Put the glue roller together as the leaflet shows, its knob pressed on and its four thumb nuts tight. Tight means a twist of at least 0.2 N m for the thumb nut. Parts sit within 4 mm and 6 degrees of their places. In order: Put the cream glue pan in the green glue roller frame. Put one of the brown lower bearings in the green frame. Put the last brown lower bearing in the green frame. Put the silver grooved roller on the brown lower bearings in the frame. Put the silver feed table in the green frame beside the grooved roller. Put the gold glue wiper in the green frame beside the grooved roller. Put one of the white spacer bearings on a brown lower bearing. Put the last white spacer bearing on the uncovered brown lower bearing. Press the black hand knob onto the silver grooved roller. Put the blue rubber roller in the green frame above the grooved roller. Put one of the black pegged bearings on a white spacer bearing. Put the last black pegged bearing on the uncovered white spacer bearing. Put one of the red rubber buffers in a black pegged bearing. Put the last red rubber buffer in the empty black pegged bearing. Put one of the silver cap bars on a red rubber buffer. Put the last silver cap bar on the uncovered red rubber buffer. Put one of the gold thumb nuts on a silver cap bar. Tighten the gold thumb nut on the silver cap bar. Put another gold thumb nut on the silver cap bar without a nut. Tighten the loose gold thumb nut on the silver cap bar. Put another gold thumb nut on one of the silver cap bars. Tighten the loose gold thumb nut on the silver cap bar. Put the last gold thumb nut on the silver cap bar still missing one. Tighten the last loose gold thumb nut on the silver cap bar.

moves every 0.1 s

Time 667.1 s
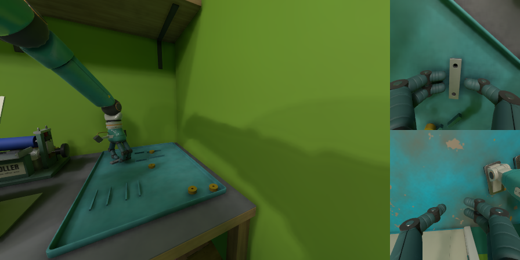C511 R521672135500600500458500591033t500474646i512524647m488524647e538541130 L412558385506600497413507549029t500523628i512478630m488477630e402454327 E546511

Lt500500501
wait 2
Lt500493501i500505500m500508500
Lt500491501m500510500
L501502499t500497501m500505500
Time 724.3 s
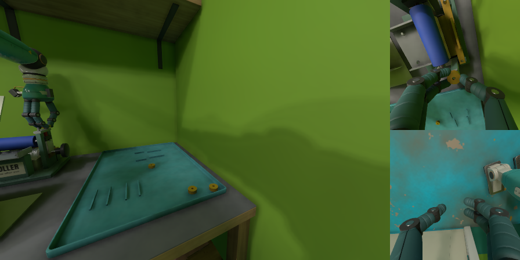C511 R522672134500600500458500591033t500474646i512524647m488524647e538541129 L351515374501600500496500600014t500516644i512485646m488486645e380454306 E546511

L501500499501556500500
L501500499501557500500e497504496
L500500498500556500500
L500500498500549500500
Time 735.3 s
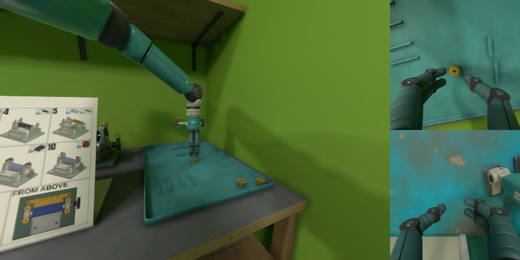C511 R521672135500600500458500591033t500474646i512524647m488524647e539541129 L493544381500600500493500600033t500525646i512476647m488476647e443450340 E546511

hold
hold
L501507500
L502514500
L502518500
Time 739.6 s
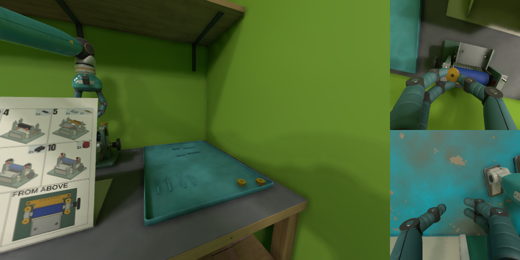C511 R521672135500600500458500591033t500474646i512524647m488524647e538541130 L389506380501600499419500441006t500512643i512482646m488494643e381453306 E546511

L437502500500467501500m500505498e499501499
L439503500500467501500t500482492i500526489m500504499e504499506
L445504501500468501500t500483492i500525489m500503499e509498512
L454505502500472501500e514499518
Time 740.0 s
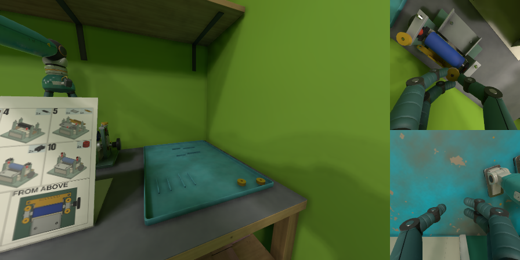C511 R521672134500600500458500591033t500474646i512524647m488524647e538541129 L363507380501600499457499410006t500512644i512483647m488494643e383453308 E546511

L469508502500483501500t500485493i500523490m500502500
L482509501500493501500t500486494i500522491m500501500
L492506501t500489495i500521491m500498501
L497502501t500491496i500519492m500497501
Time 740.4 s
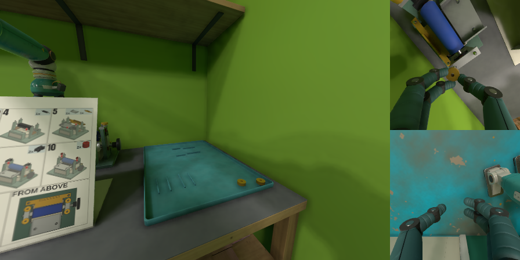C511 R521672134500600500458500591033t500474646i512524647m488524647e538541130 L353510380501600499473499404007t500512644i512483647m488494643e387453314 E546511

Lt500493497i500517493m500495502
hold
L501500500501500500500t500490496i500518492m500499500
L501501498502500495500t500486494i500519492m500504498
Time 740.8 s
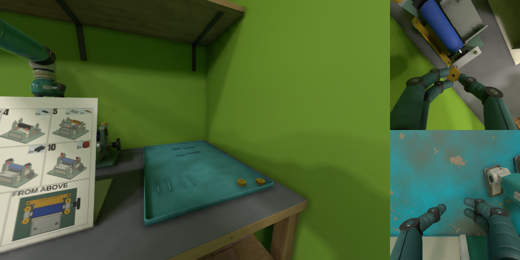C511 R521672134500600500458500591033t500474646i512524647m488524647e538541129 L353510380500600500473500404010t500514645i512484646m488490645e386453313 E546511

L501502496503500491500t500484493i500520492m500506497
L501504498502500492500i500521491m500506498
L501505499501500495500
Lm500504499
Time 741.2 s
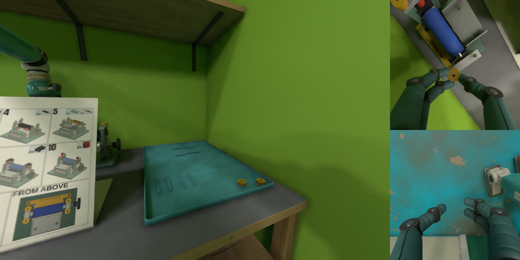C511 R521672134500600500458500591033t500474646i512524647m488524647e538541130 L354512379511599503473506404009t500514645i512483646m488492644e387455314 E546511

L500502500
L500501500
L501501499t500484493i500520492m500502499
L499501498
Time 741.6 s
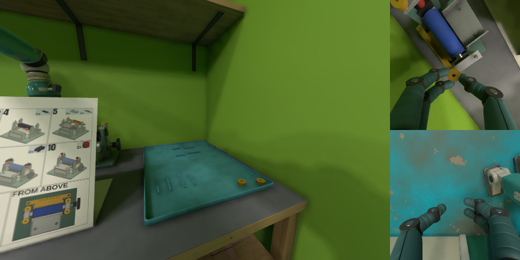C511 R521672134500600500458500591033t500474646i512524647m488524647e538541130 L354512379511599503473506404010t500514645i512482646m488492644e386456313 E546511

L498500498
L498501499t500486494m500501500
L498501501
hold
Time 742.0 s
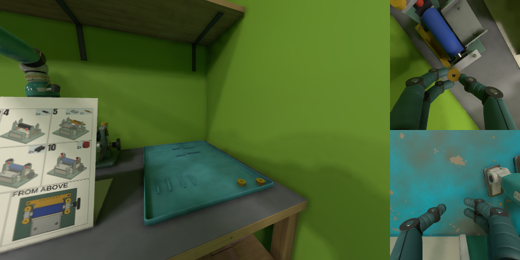C511 R521672135500600500458500591033t500474646i512524647m488524647e538541130 L353513379511599503473506404011t500514645i512481647m488492645e387456314 E546511

L500501502
L501501501
L502502501
L502502500
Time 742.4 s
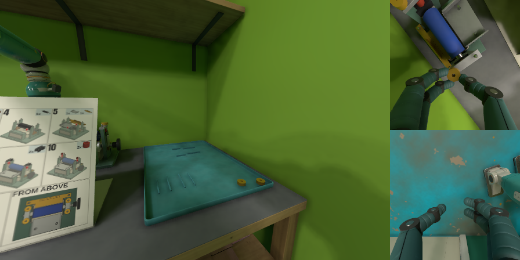C511 R521672135500600500458500591033t500474646i512524647m488524647e538541130 L354513379511599503473506404011t500514645i512481647m488492645e387456314 E546511

L500502499i500521491
hold
hold
hold
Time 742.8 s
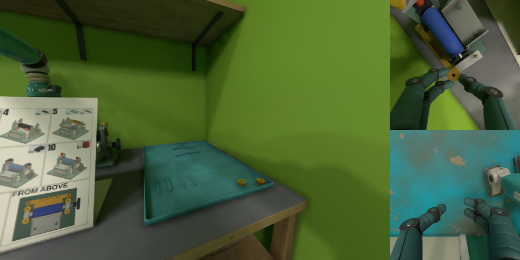C511 R521672134500600500458500591033t500474646i512524647m488524647e538541130 L354513379511599503473506404011t500514645i512481647m488492645e386456313 E546511

L500500500
hold
Le501497500
Le502493501
hold
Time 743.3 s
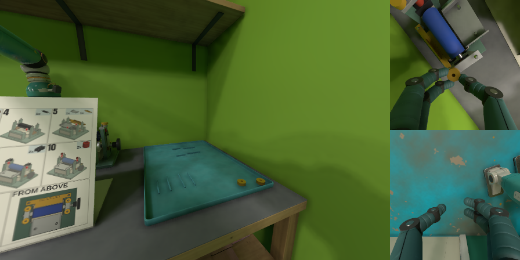C511 R521672134500600500458500591033t500474646i512524647m488524647e538541130 L354513379511599503473506404011t500514645i512481647m488492645e387455314 E546511

Lt500487495i500522491e503494502
hold
Le504494503
hold
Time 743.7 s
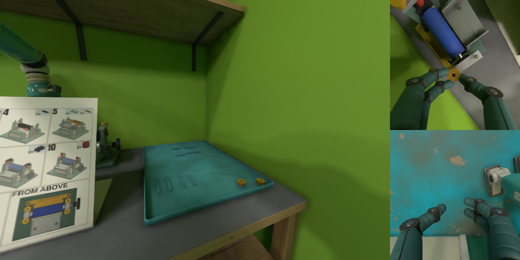C511 R521672134500600500458500591033t500474646i512524647m488524647e538541130 L354513379511599503473506404011t500515645i512481647m488492645e388452315 E546511

Li500521491m500500499e503495502
hold
Lt500488495m500499500e503496502
Lt500487494i500523490
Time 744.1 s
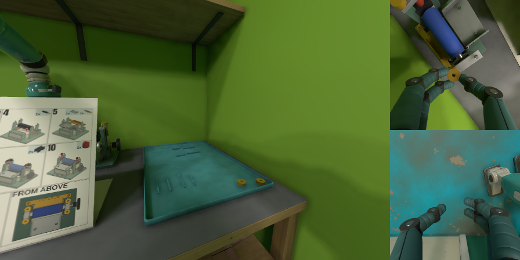C511 R521672135500600500458500591033t500474646i512524647m488524647e538541130 L354513379511599503473506404011t500515645i512481647m488491644e389450315 E546511

Lt500486494m500501500
Li500524490e503497502
hold
Li500523490
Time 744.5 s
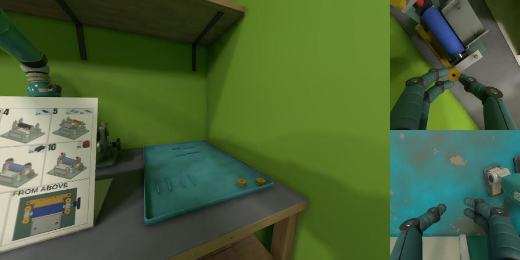C511 R521672134500600500458500591033t500474646i512524647m488524647e538541129 L354513379511599503473506404011t500515645i512481647m488492644e390449316 E546511

Li500522491
Li500523490e503497502
hold
hold
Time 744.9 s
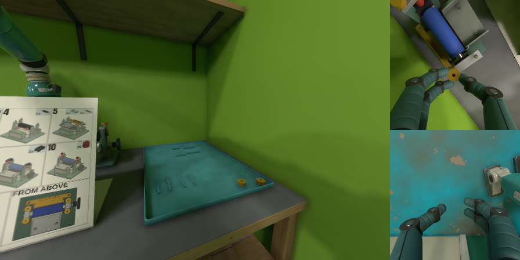C511 R521672134500600500458500591033t500474646i512524647m488524647e538541129 L354513379511599503473506404011t500515645i512481647m488492644e391449317 E546511

hold
hold
Le503498502
hold
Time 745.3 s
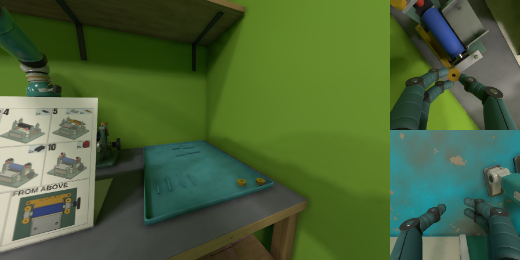C511 R521672135500600500458500591033t500474646i512524647m488524647e538541130 L354513379511599503473506404011t500515645i512481647m488492644e391448317 E546511

hold
Li500522490m500500501
hold
hold
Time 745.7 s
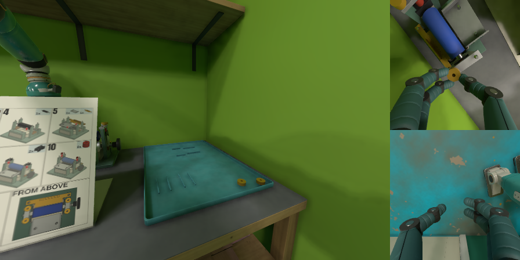C511 R521672135500600500458500591033t500474646i512524647m488524647e539541129 L354513379511599503473506404011t500515645i512481647m488491645e391448317 E546511

Lt500487495i500520492e503498502
hold
Lt500488495i500519492m500499500
L500503500
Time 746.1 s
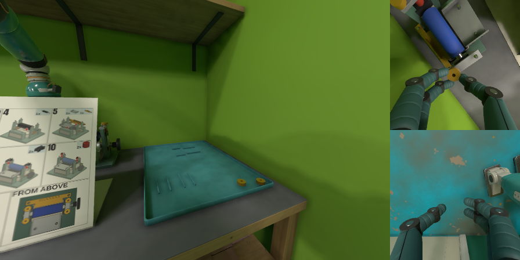C511 R521672134500600500458500591033t500474646i512524647m488524647e538541130 L354513379511599503473506404011t500515645i512481647m488492645e392448318 E546511

L500503500t500489496i500518493m500498500
L500503500i500520492
L499503500500502500500i500521491m500499500
L499502500500512500500t500488495
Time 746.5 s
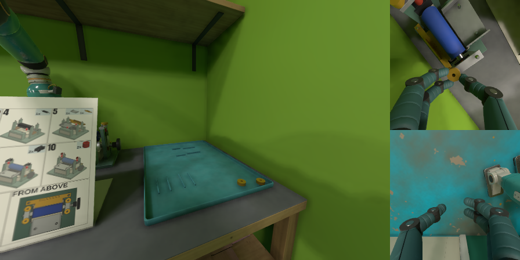C511 R521672135500600500458500591033t500474646i512524647m488524647e538541130 L354514379511599503472506404012t500515645i512481647m488491645e392449318 E546511

L499501501500524500500
L499501502500529500500
L500501502500528500500t500487495i500523490m500501500
L501501501500527500500i500524490m500502500e501532508
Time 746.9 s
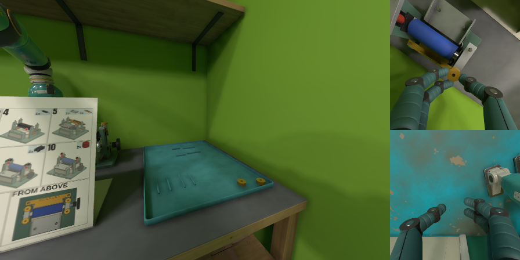C511 R521672134500600500458500591033t500474646i512524647m488524647e538541130 L354514380512599498438506422012t500514645i512481647m488491645e392458321 E546511

L501501501500522500500e503529507
L500501500500512500500i500522491
Lt500488495i500520491m500501499
hold
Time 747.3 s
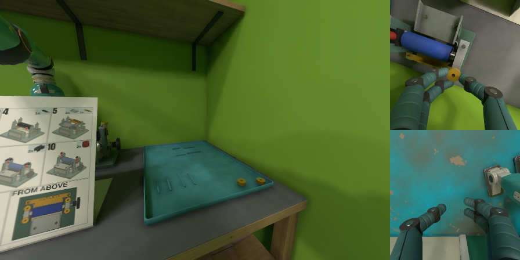C511 R521672134500600500458500591033t500474646i512524647m488524647e539541129 L354514380511599496423506436011t500514645i512481647m488491645e393464323 E546511

hold
Lt500490496i500520492m500501500
Lt500496498i500509497m500501500
Lt500501500i500499500m500499500
Lt500502500i500498500m500498500
Lt500503500i500498500m500497500
Lt500504500i500497500m500496500
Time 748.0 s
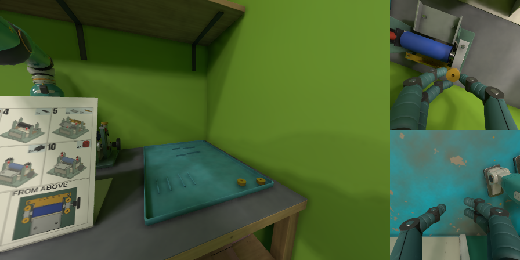C511 R521672134500600500458500591033t500474646i512524647m488524647e539541129 L354514380511599496423506436016t500516645i512478647m488489645e393464323 E546511

Lt500509500i500493500m500487501
Lm500484502
Li500498500m500484502
Li500503500m500494501
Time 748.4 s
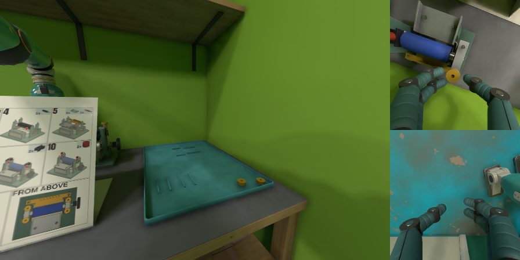C511 R521672135500600500458500591033t500474646i512524647m488524647e539541129 L354514380511599496423506436034t500525645i512472647m488475646e393464323 E546511

Lm500501500
L500499501500500501500m500503500e501483497
L501500500501500503500
L502500498501500504500
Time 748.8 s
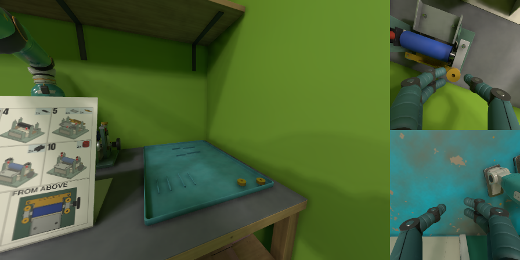C511 R522672134500600500458500591033t500474646i512524647m488524647e539541129 L354515380509600497423505436033t500525645i512475647m488475647e393456322 E546511

L502499497501500503500
L501500499501500503500
L501500499502500504500
L502500499502500504500
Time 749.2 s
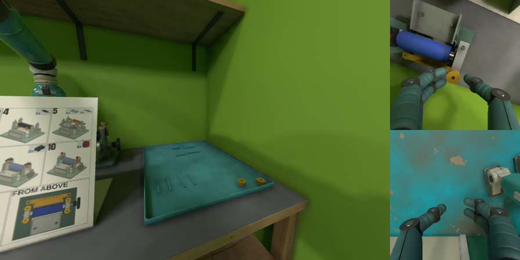C511 R521672134500600500458500591033t500474646i512524647m488524647e539541129 L355515379503600498423502436033t500525645i512475647m488475647e393446318 E546511

L502499499501500503500
L501500499501500502500
hold
hold
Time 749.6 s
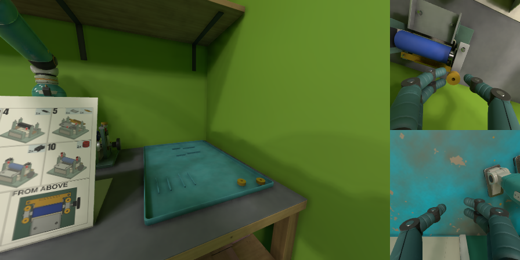C511 R521672135500600500458500591033t500474646i512524647m488524647e539541129 L355515379500600500423500436033t500525645i512475647m488475647e393442316 E546511

hold
hold
L500500500500498500500
L501500500500488500500
L501500500500477500500
